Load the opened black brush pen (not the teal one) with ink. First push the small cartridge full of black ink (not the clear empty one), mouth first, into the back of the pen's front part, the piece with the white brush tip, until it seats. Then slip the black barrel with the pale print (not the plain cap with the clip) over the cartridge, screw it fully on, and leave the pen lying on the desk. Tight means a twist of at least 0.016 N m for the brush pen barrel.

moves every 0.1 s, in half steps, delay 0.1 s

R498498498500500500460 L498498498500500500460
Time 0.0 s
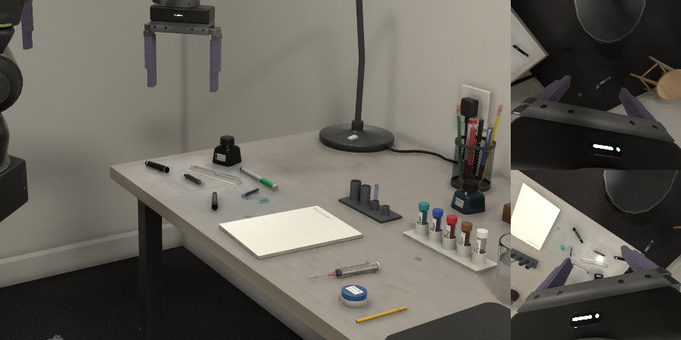C520 R465600639500600500402500521110e411507578 L365593691500600500402500521110e305511633

R500506500500508500460 L505502493501490496460
R501516504500520500460 L519508483502472490460
R501526508500532500460 L533514473499454484500
R503532509500542500460 L543518467498440475500
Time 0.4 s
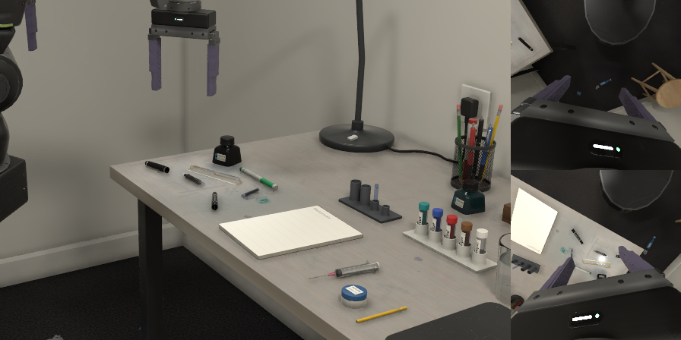C520 R466602640500600500405500531095e413508579 L368594689505600501400505506107e305510632

R503532509500548498460 L549520464495434469460
R503528509500548498460 L549518464492434466460
R503528509502548500460 L549518464486434463460
R503528507502548500465 L551518463483436460460
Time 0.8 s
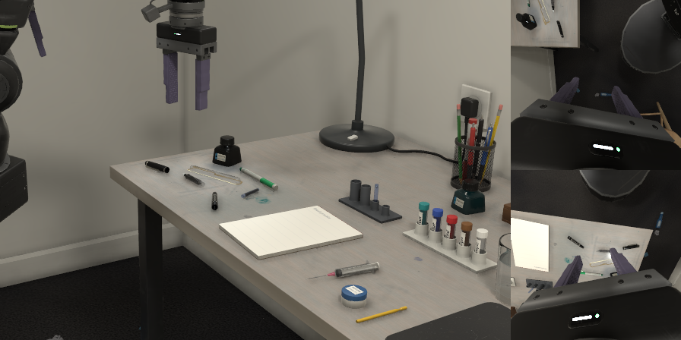C520 R467611642499600500426500567055e418509582 L381600680530595504418528451066e299507626

R501526506500548498500 L549516464479438460464
R501524506500548498500 L547516466475440459500
R503522509500548500500 L547514466471442458500
R503524507500548500500 L547512466467444457500
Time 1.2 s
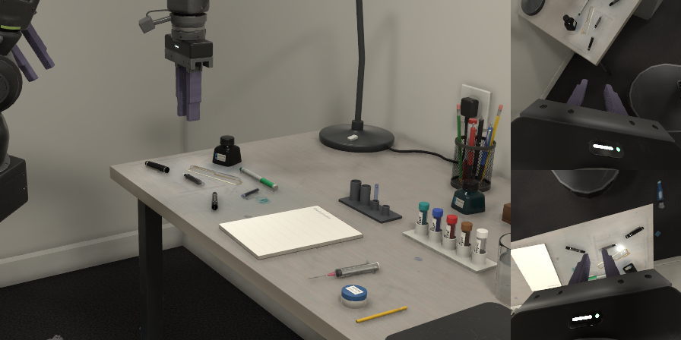C520 R467616644500600500451500587029e421510583 L391603674552585507454535418035e296507624

R501520506500542500500 L537510474468454464500
R499514504500530500500 L524506482474468473500
R500508502500522498500 L519504483482476478500
R500508502502520498500 L519504485481480480500
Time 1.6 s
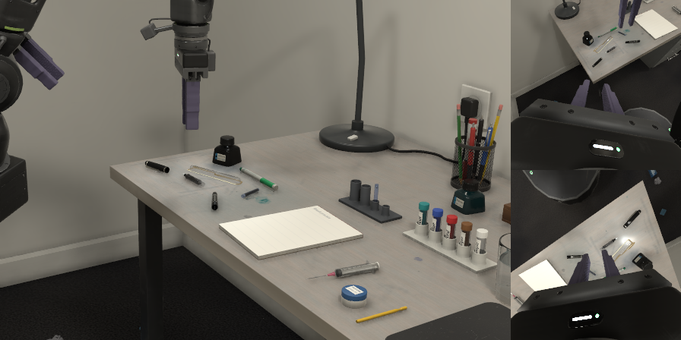C520 R468621645500600499480501598029e424512586 L400606668570571510493521402030e292508629

R500508502502520500500 L517504487481482480500
R500508502500518500500 L514500488485484483500e478518541
R500506502500514500500 L508500487486488487500e494510521
R498504500500512500500 L510500488486490487500e509502504
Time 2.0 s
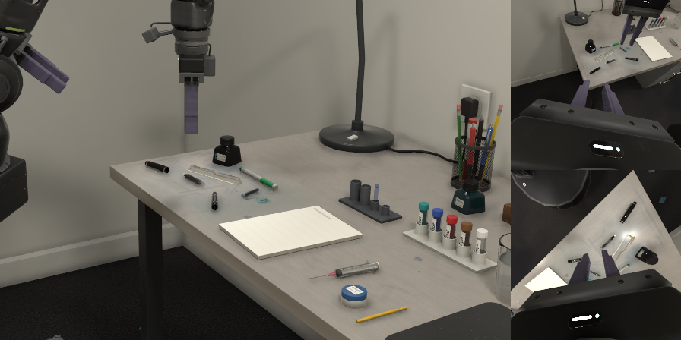C520 R469623646500600500493500600029e425513586 L403607666576564511506510401030e289511636

R498504500500512500500 L510500492488488488500
R500504500500512498500 L510500492488488488500
R500504500500512498500 L512500492488490488500
R498506502500512500500 L510502492488490488500
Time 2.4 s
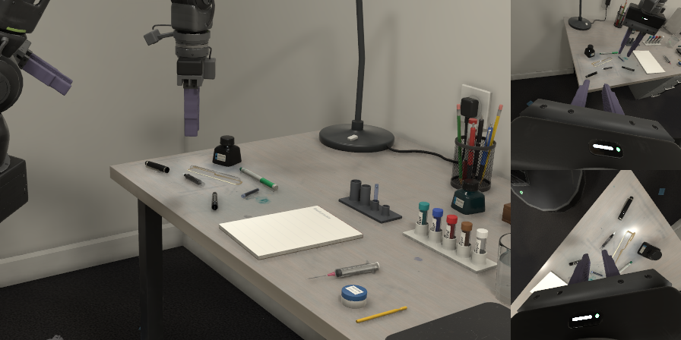C520 R469624646500600500502500600029e426513587 L406608664581558512515499401030e292511635

R500510502500522500500 L517504485477484480500
R501516504500536500500 L533506475459474466500
R503522507500544500500 L542512469448470460500
R503526509500548500500 L543512467445472458500
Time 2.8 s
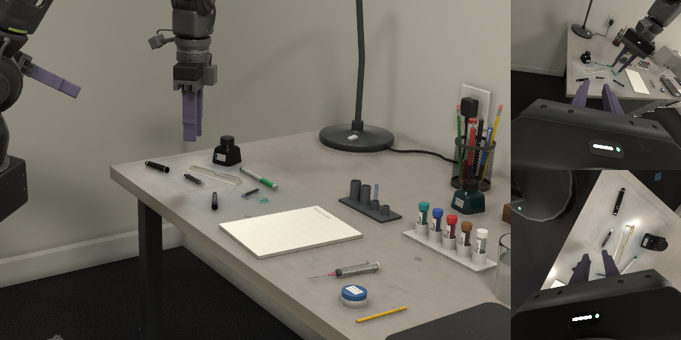C520 R469628647500600500524501597029e428514588 L412609660589544513527471408030e299512638

R503526509500550498500 L543512465441476455500
R503528509500548498500 L543512463439482456500
R503530509502548500500 L543512463438486458500
R503532509502548500500 L544512461438490460500
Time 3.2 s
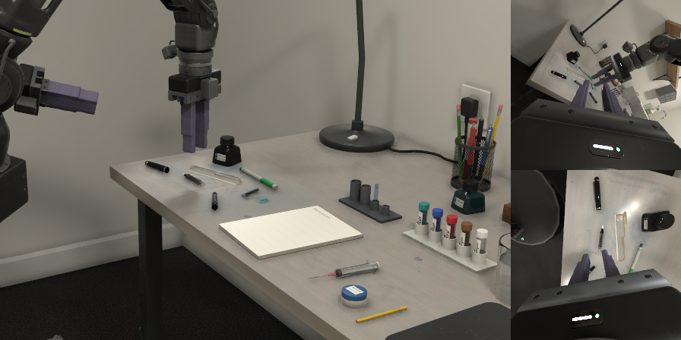C520 R470634650500600500558500581029e432517591 L423613653597519514524426437030e314524651

R503530509500544498500 L539512464443494465500
R503526509500536498500e520516512 L530510471454496473500e523592555
R501518506500522500500 L518506481471498483500e502572547
R500506500500510500500 L505500493487500492500
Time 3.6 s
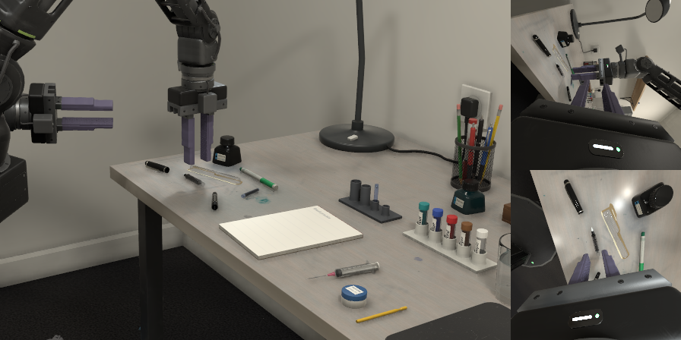C520 R471642652500600500581501559029e436521595 L431616646599501516505404474030e323548666

hold
hold
hold
hold
hold
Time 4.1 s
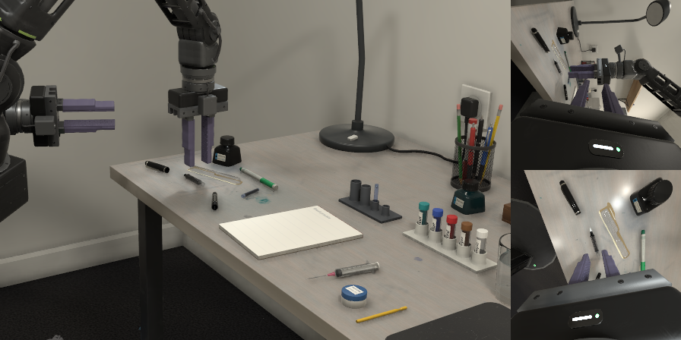C520 R471642652500600500582500558029e436521595 L431616646599500515504403475030e323549667

R496496499
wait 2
R498498498
hold
R498500498
R498514500500498500500
R498528500500496500500
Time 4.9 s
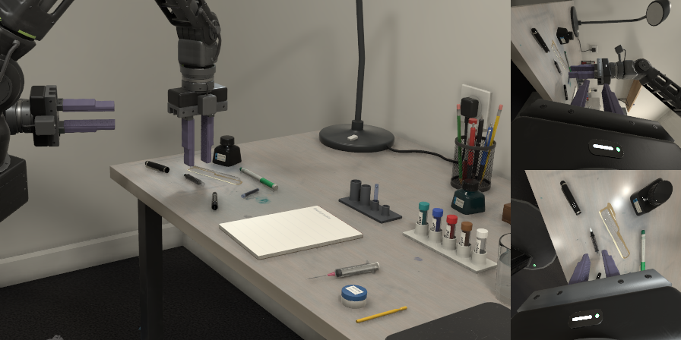C520 R471642652500600500582500558029e436521595 L431616646599500515504403475030e323549667

R498532500500496500500 L498498498
R498532498500496498500
R500528498
R498520498
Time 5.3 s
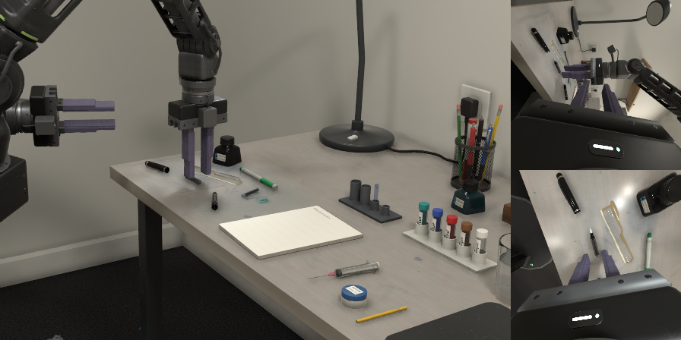C520 R471649652500600500580500560029e439524598 L431616646599500515504403475030e323549667

R500512500
R498508500502500500492
hold
R498500498500500500500
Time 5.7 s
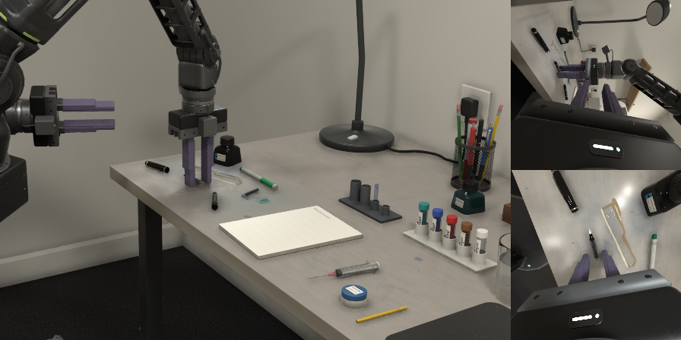C520 R472653652500600500580500560029e441526599 L431616646599500515504403475030e323549667

hold
hold
R498498500500500500492
hold
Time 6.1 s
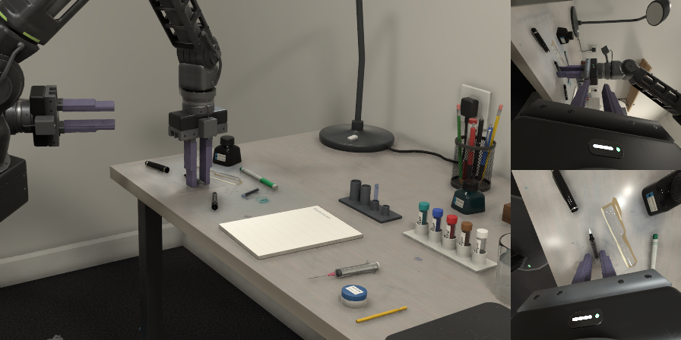C520 R472653652500600500580500560021e441526599 L431616646599500515504403475030e323549667

R498498500500500500495
hold
hold
R498490498
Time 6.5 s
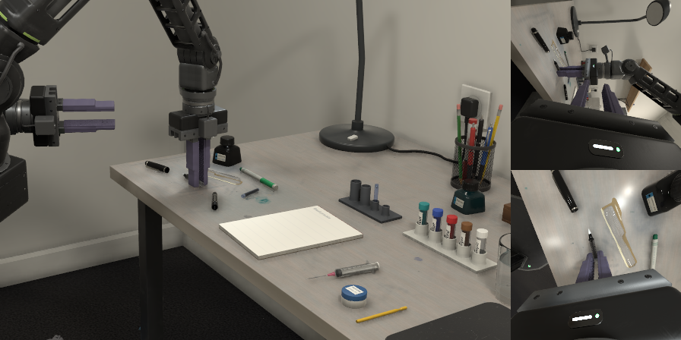C520 R472653652500600500580500560011e441526599 L431616646599500515504403475030e323549667

R498478498500496500496
R498460498500484500500
R496446499500470500500
R496440499500456500500
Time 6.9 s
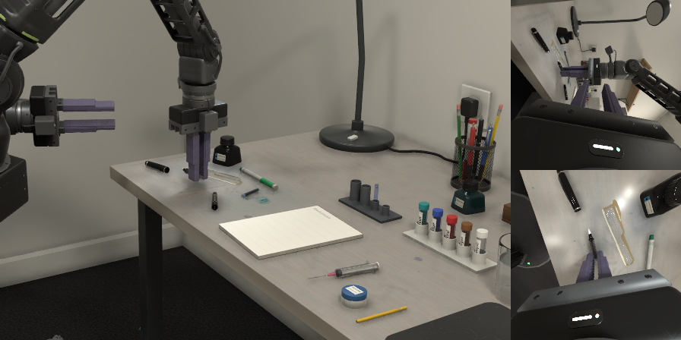C520 R472648652500600500576500565010e439524597 L431616646599500515504403475030e323549667

R496440499500444500500
R496442497500438500500
R496444497500436500500
R496444499500436500500
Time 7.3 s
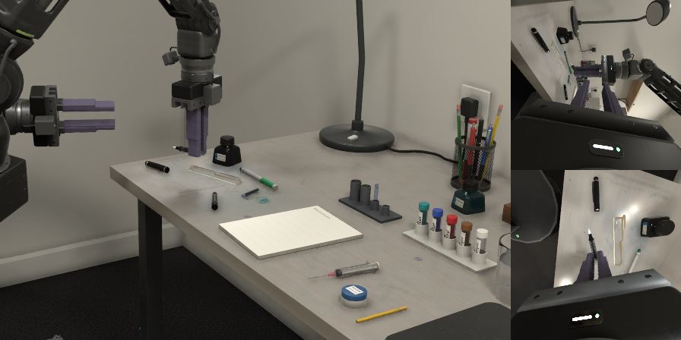C520 R471635652500600500544499590010e434519592 L431616646599500515504403475030e323549667

R492442499498438500500 L500498500
R484436497498444500500 L516498501
R474438495500452500500 L534498504
R463460493500470500500 L550498505
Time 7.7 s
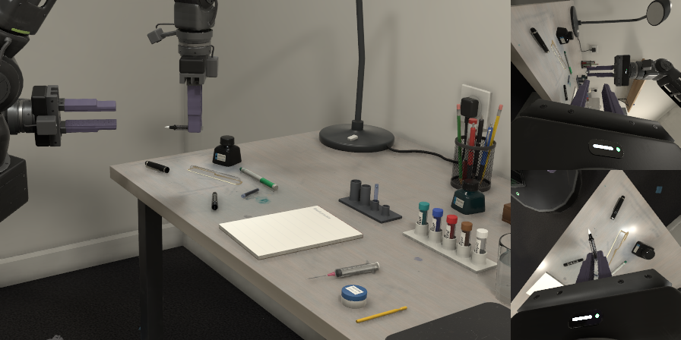C520 R469622652501600500498500600010e428514589 L433616646599500515504403475030e324549667

R455482492 L562498507
R465494494 L566498508
R476498496500500502500 L564498507500502500500
R486498498 L554498508
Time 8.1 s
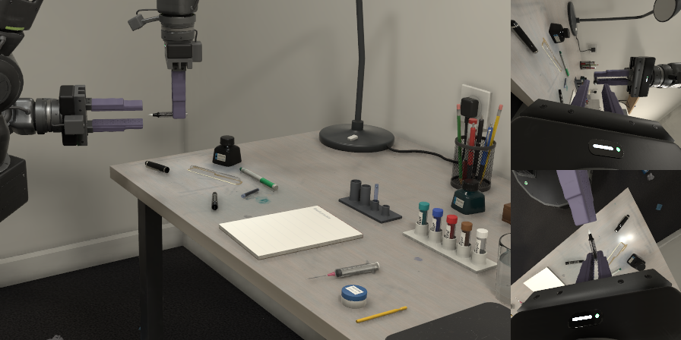C520 R462617650501600500485500599010e422511585 L447615648599500515504403475030e330553665

L540498505
L520498502
L504498499
hold
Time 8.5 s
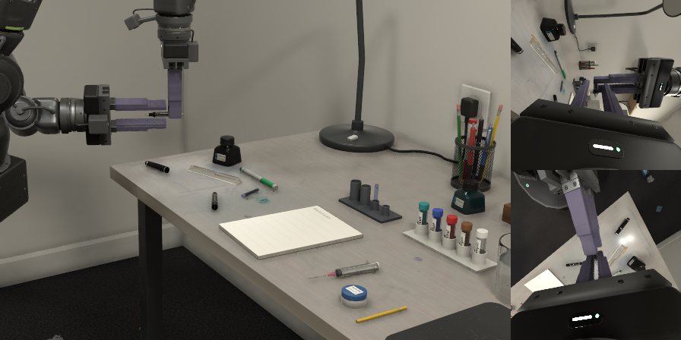C520 R460617650500600500485500599010e421511585 L456616650599500514503403475030e334555664

hold
L498498498500500500492
hold
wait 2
L498498500500500500492
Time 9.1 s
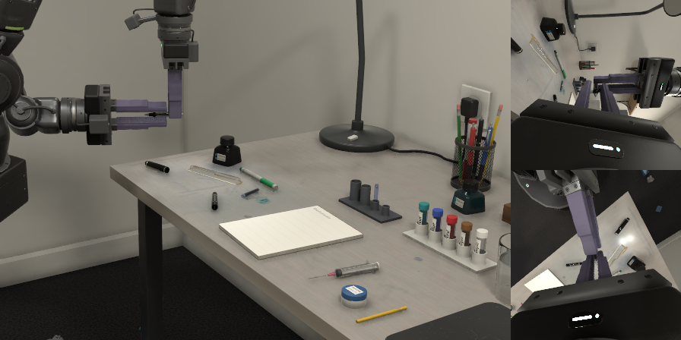C520 R460617650500600500485500599010e421511585 L456616650599500514504403475022e334555663

hold
L498498500500500500494
hold
L498498498502500500496
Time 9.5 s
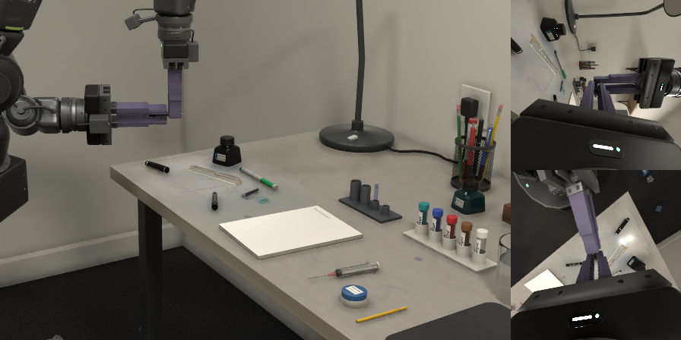C520 R460617650500600500485500599010e421511585 L456616650599500514504403475011e334555663

hold
R498498500500500500518 L496498497500500500496
hold
R498498500 L498498500
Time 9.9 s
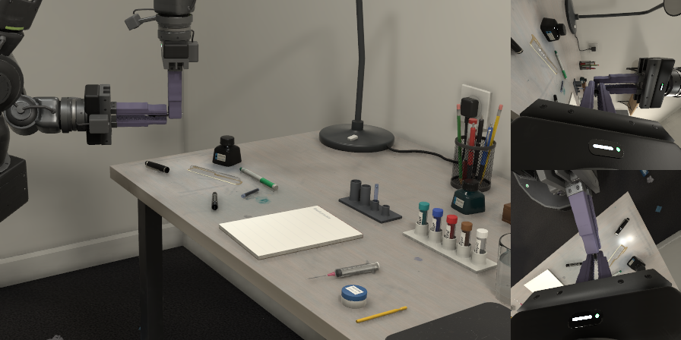C520 R460617650500600500485500599011e421511585 L456616650599501514504403475010e334555663

L498498500
hold
hold
R512498500
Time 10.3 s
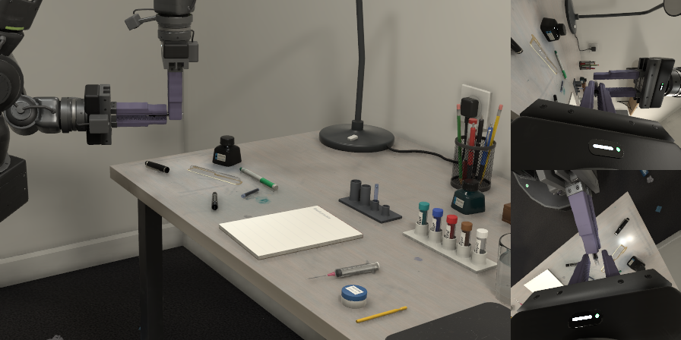C520 R460617650500600500485500599028e421511585 L456616650599500514504403475010e334555663

R540498503
R567506502500492500500
R586520497500476498500
R587540489500458498500
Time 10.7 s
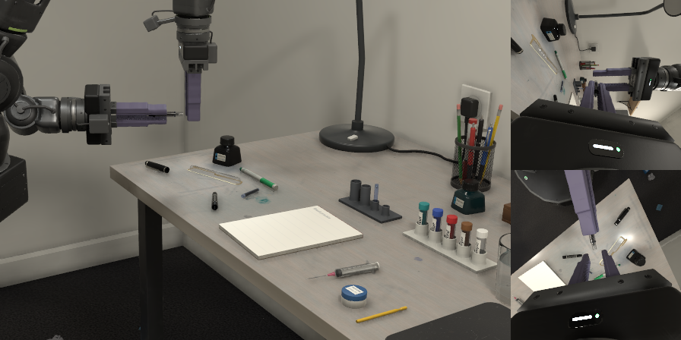C520 R471618651499600500480500598028e426513587 L456616650599501514504403475010e334555663

R581556478500444498500e559542511
R576564471500436498500
R573568468500434498500
R564564473500442498500
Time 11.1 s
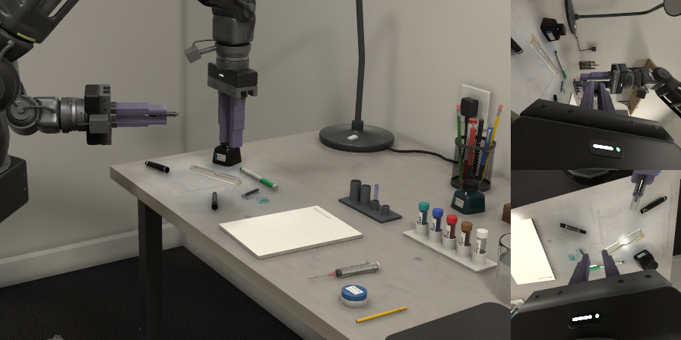C520 R490631646499600500440500580028e439522591 L456616650599501514504403475010e334555663

R553552477500458498500
R533532484500474498500
R514512492
hold
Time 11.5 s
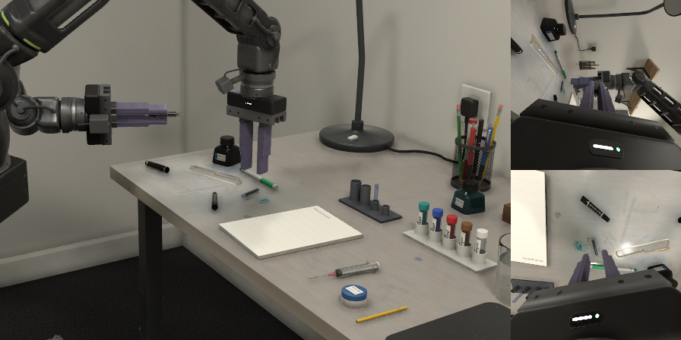C520 R500642642499600500420500560028e448531591 L456616650599500514504403475010e334555663

hold
hold
R496512499500500498500
R496526499
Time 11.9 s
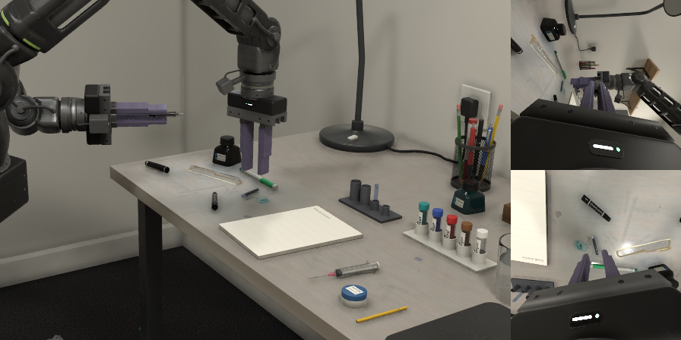C520 R500642642500600500420500560028e447531591 L456616650599500514504403475010e334555663

R496532499
R496532499
R496528499
R498520500
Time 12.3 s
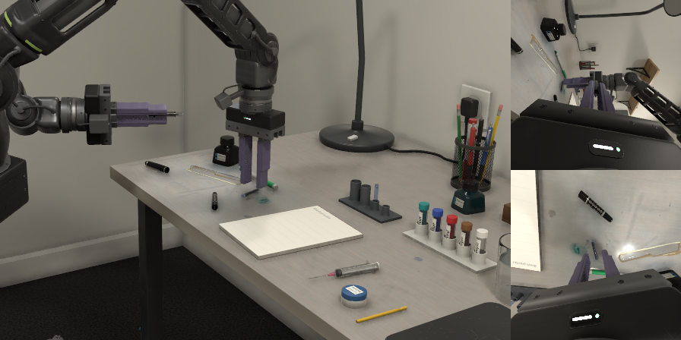C520 R500650642500600500420500560028e449534592 L456616650599500514504403475010e334555663

R496512499
R498506498500500500492
R498504498
hold
